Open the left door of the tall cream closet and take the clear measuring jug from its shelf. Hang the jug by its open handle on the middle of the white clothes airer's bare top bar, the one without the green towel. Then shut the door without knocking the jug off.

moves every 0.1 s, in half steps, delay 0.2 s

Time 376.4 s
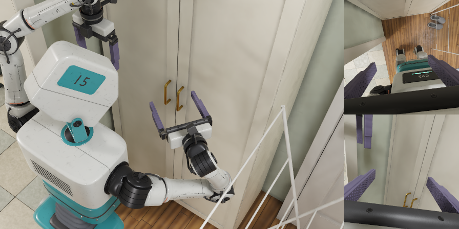C551 R500751470467507594594498533128e543816426 L440743504500600500583500444128e375712496

hold
R499506508494496502500e502500489 L506498501500504497500
R495514518483490504486e508496470 L517494503503510493500
R491526533470486509500e514488451 L530488508505516487500e507506520
R487536548460486513475e517476451 L543482509507520483500e508508529
R484546558454490515500 L546478509508522480500e509506523
R481554560450496516469 L547474508508524477500e509506516
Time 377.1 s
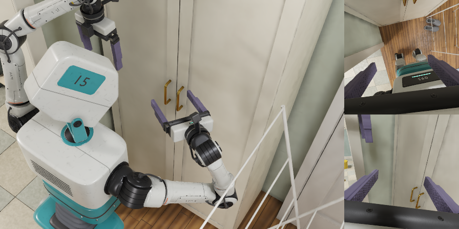C551 R499755475460521589591509539104e544815420 L445741505507600502577496436128e375713497

R479562561449506514500 L549470507510524476500e508506511
R480570563452514512475 L549464504510522476500e510504510
R479578564456522507500 L550456499507520475500e513502508
R478586567457530501500 L551448496503518473500e516502501
R479592568461532496500e495466548 L549440493498512472500
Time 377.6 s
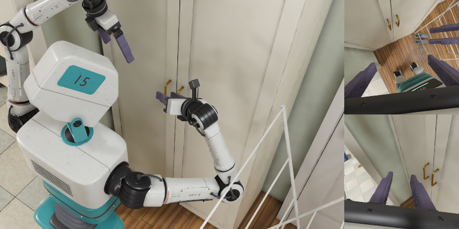C551 R494772492457553573589537526043e547805421 L458733506529595507560488421128e378714502

R481598567464532494500e492466545 L542432487489506471500
R487600565469530487500 L534434486482502474500
R490600566474528484500 L523442484476498480500
R491600567477524482500e477482560 L513450484472496485500
R494600568482522478500e474482557 L503458480469496487500
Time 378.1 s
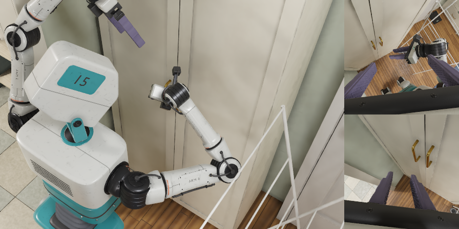C551 R489798510481578559594533487043e545797434 L469716503551586496548467419128e384715502

R500598566486520476500 L496464481467494491500
R503598567484520474500 L490468485468494496500
R510590566486522476500 L486474483467494499500
R516576567491526480500 L485478479468494500500
R519554562497528485500 L478480476469494505500
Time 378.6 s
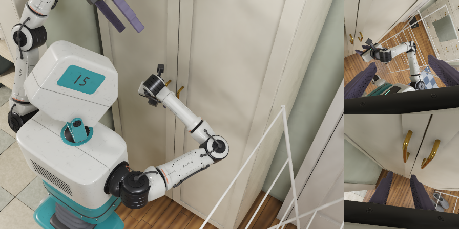C551 R490828530512589543592507461043e534796455 L468705498559576473549440437128e389716504

R522532553501526492500 L471484476469496507500
R522518541505522497500 L465488478470496509500
R515508528506518498460 L455488481468496510500
R507502517503512498460 L441494483474498511500
R503500508502504499460 L427506483482504510500
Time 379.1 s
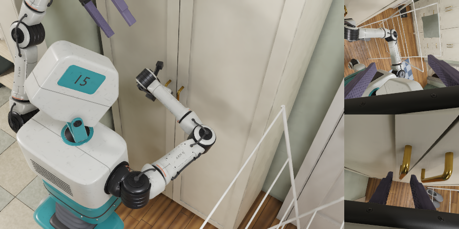C551 R495837542527589538582500443043e527797463 L461701493557570456555429457128e386717507

R501500502502500499467 L420514483495510506500e430510522
L419518486504512502500e432510514
L424520492513514498500e436514510
L430522501519516492500e438514512
L436522506522518487500e445520519
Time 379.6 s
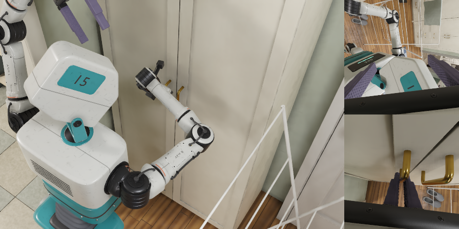C551 R496837544529588538580500440011e525797464 L441704488550569448557428460128e369720514

L439520511524518486500e454526525
L450516513520514486500e464522518
R500500500500500500500 L464512511515512490500
L479508505510508493500
L492504503
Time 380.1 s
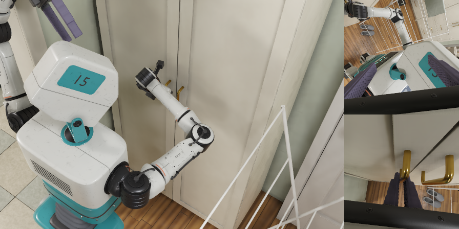C551 R496837544528588538580500440011e525797464 L425709491552572454541432439128e355725519

hold
hold
R485498486500494500500
R469498470500488500500
R456498458500484500500
R448498454500482500500e514494488
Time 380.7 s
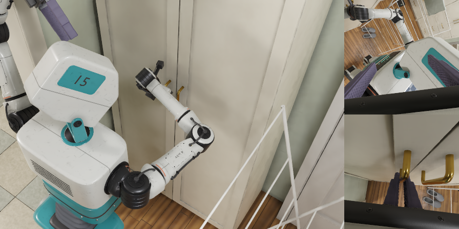C551 R494837542528588539582500442011e526798463 L424710492552572455538433436128e353727520

R438498450500476500500e510478493
R429498447498472501500e505486497
R420498449498470501500e496496505
R416498454498468501500e492482510
R412498459500466500500e490472514
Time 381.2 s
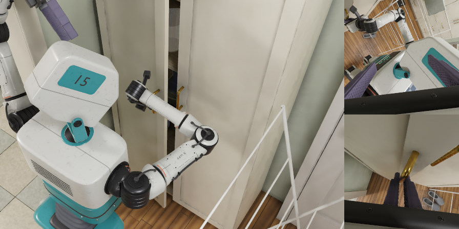C551 R481837530520588543590500457011e528796461 L424710491552573455538433436128e352727520

R410498463500466500500e482480520
R408498470500464500500
R411498474502466499500
R430498483502470499500
R453498492502480499520
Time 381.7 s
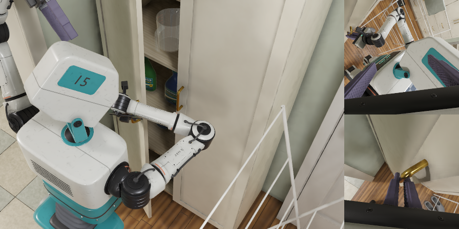C551 R456837517505588548599501489011e523792466 L424710491552573455538433436128e352727520

R476498497502490499500
hold
hold
hold
hold
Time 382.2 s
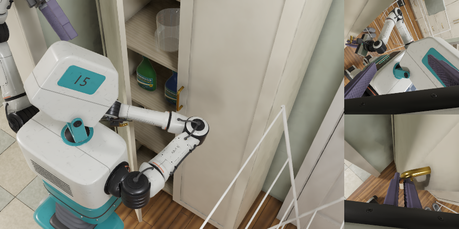C551 R447837515499587549600501501019e521793468 L423710491552573455538433436128e352727520

R500500497499498498500
R501502484497492500500
R503504469497484500500
R518506449498474497500
R535508439497464495482
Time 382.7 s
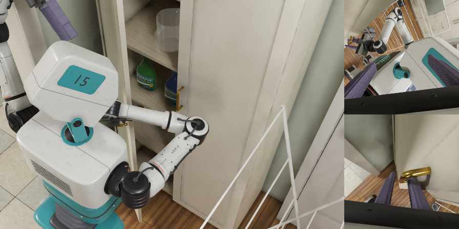C551 R447837513498588548600500504031e521792468 L423710491552572455538433436128e352727520

R558508457499454488500
R575506484504450485469
R576502510510450483500
R567496526516452484500
R550492540522452489500
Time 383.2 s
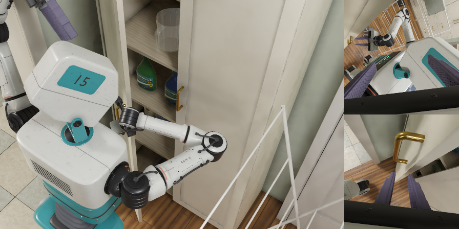C551 R461839503487588546590490542019e541794445 L423710491552572455538433436128e352727520

R534490549525452494500
R517486552529452499500
R496484549532452504500
R475482542533454509500
R460480530531456510500
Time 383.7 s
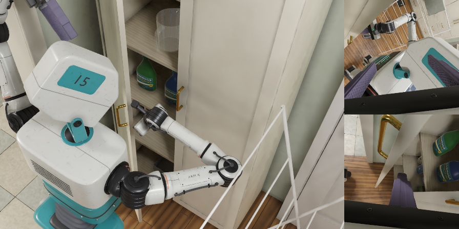C551 R471837513472579555565474571000e547797429 L424710491552572455538433436128e352727520

R443480516529458514500
R431478502526460516500
R436476496526462516500e494528499
R439472496527464518500e491532501
R446474496528468522500e487544499
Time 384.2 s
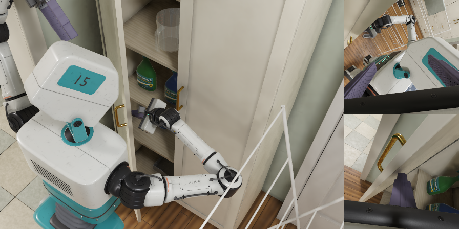C551 R457831520438556555535456583000e546806426 L424710491552573455538433436128e353727520

R449470494527472525500
R450466491528476526500
R449466490527480528500
R460470492522486524500
R471476493515490518500
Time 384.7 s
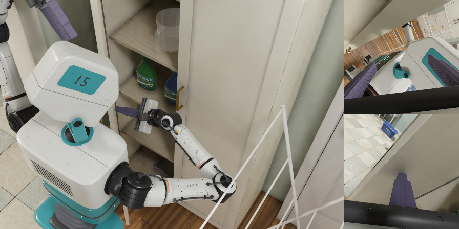C551 R443823518416527547524442578000e540821426 L423710491552573455538433436128e353727520

R486488498
R496498501502498503500
R500500500
hold
hold
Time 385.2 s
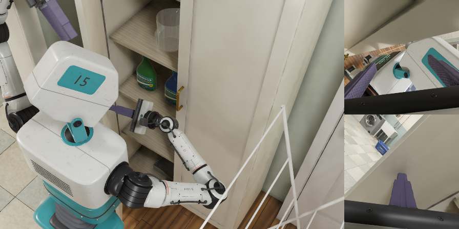C551 R438819517410512543526438574000e537828426 L423710491552573455538433436128e353727520

R508490511501504509500
R518478526502508520500
R530462543501512533500
R540452557499518544514
R545448564496522549506
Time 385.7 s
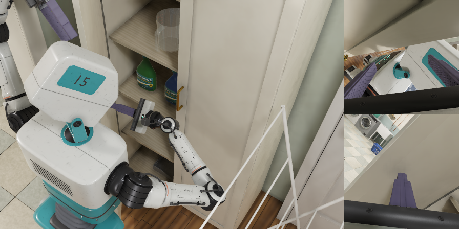C551 R440815521411503546536440572000e533833425 L423710491552573455538433436128e353727520

R544448562494524551515
R541450562490526549500
R540452560489528547512
R539454558488530545500
R536460555487532544511
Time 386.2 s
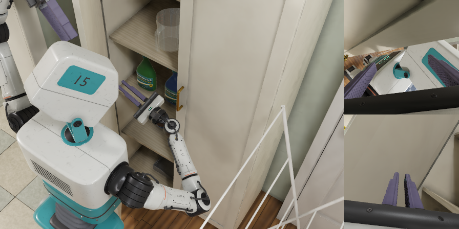C551 R451802536427472562568465564015e523844426 L423710491552573455538433436128e353727520

R534464549488536538500
R533466543491540533511
R532468536492542527500e481498535
R533470530492544523514
R538472530490548514500
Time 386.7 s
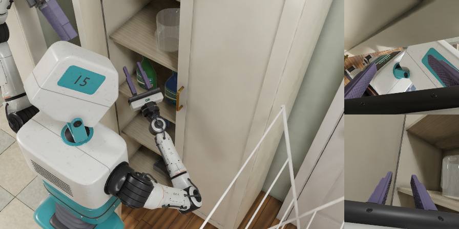C551 R462791551468458585593504537048e515848433 L423710491552573455538433436128e353727520

R540476528487550506508
R533484523490542500500
R526492516495532496500
R516496508498518497500
hold
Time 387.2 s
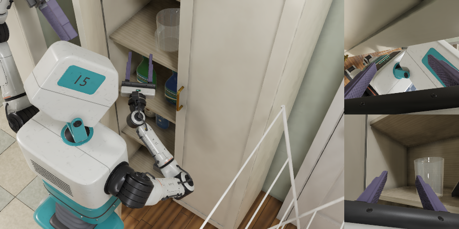C551 R471784559508464593599513496070e507845446 L423710491552573455538433436128e353727520

hold
hold
R506506505504508495494
R512510511509516489500
R515512514513522484500
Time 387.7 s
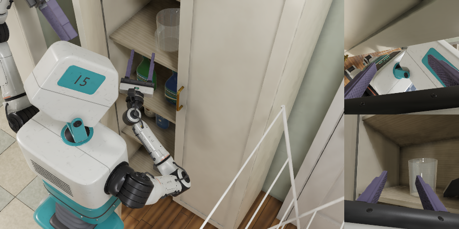C551 R473785560515463592599511489070e505846447 L423710491552573455538433436128e352727520

R519512516518526480507
R520518518521528481500
R521522519522528482500
R524520520526528484500
R524514517531526485494
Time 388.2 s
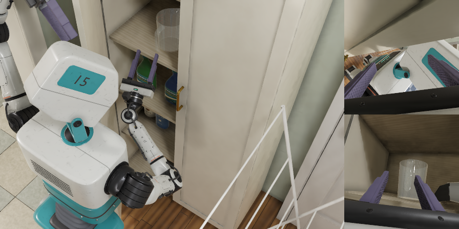C551 R478789564528446579594498466067e497848450 L423710491552573455538433436128e353727520

R521504517528518488500
R518498515520510491500
R510496508509504496500
hold
R500500500
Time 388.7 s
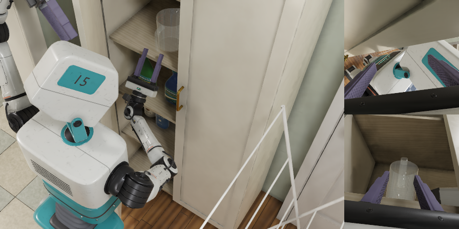C551 R483791568532428561588498452061e494842459 L423710491552573455538433436128e353727520

hold
R501502502500500500500
hold
hold
R502488510500498500500
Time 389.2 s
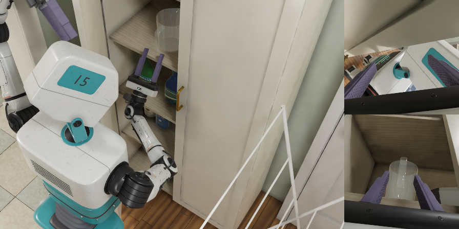C551 R483791568532428561588498452061e494841459 L423710491552573455538433436128e352727520

R507476520500496497500
R513472522502498499500
R515474518503502500500
R512476514503504500500
R510482510503502500500
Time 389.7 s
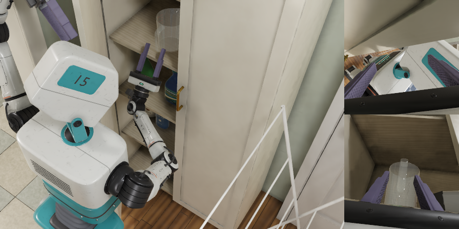C551 R485786572531427561588498453061e495838462 L424710491552573455538433436128e352727520

R505490507
hold
hold
R500500500500502500460
R500502500500502500460
R500500500500500500460
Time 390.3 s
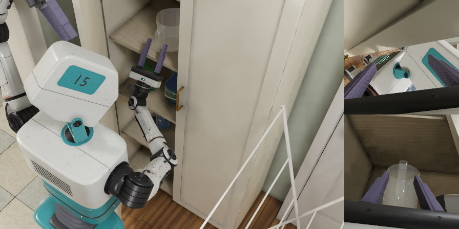C551 R486783574532426559588499452061e494835465 L423710491552572455538433436128e352727520

R500500500500500500460
R500500500500500500464
hold
hold
hold
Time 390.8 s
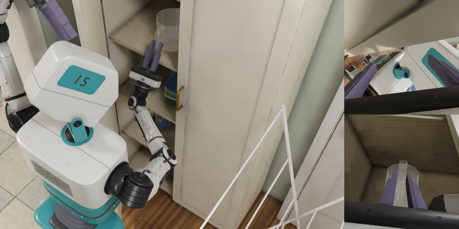C551 R486783574532426559587499451022e493835465 L423710491552573455538433436128e352727520

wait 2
R498486494
R492470486501500502500
R488460469504500502500
R480458451507498500500
R474456425513496498500e522520472
R468456403518496497500e525524466
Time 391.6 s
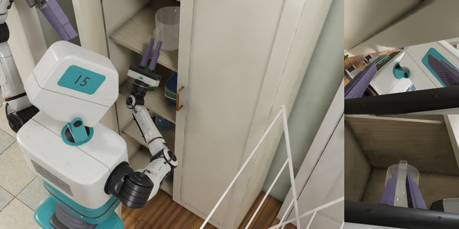C551 R484777570533426558588501452021e495838462 L423710491552572455538433436128e352727520

R464454386518496497500e523528459
R464456379518498497500e517528459
R470456377519502496500
R479458376519508496500
R496458376519516496500
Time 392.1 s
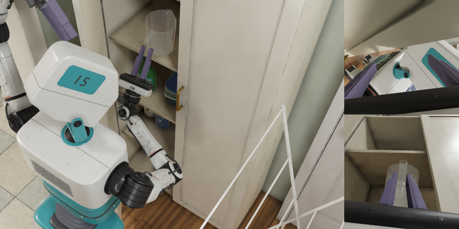C551 R476766545530419551589505455021e499844453 L423710491552572455538433436128e353727520

R516458376519526499500
R545460383515540504500
R568462391510550508500e495514479
R584464400507554510500e501508484
R591466407505556511500e502506489
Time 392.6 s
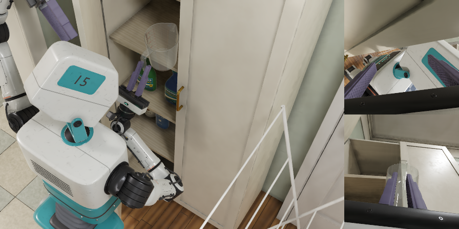C551 R479755512538413532579512439021e499851444 L423710491552572455538433436128e353727520

R593470410504556512500e503504490
R593470410501556512500e508500490
R594472412499554513500e513498491
R597474412499552513500e518496490
R597476412499550513500e522496489
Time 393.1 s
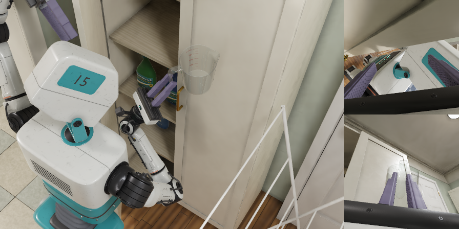C551 R506746483558419501531521407021e501852440 L423710491552572455538433436128e352727520

R594478412499550513500e528494488
R594480412498546514500e532492487
R594482412498544514500e536490482
R594486412499542513500e536490477
R594490412500538514500e536488475
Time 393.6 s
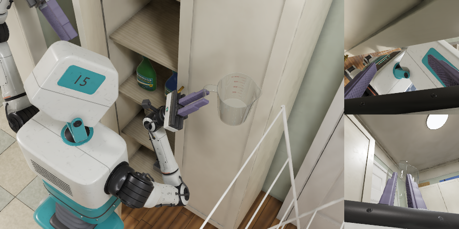C551 R529740462562426476488521403021e507851437 L423710491552572455538433436128e352727520

R593496410502534516500e535490473
R592502408502530516500e531492471
R592510408503526518500e523496469
R584520411505522521500e516496474
R558532430507514524500e503502490
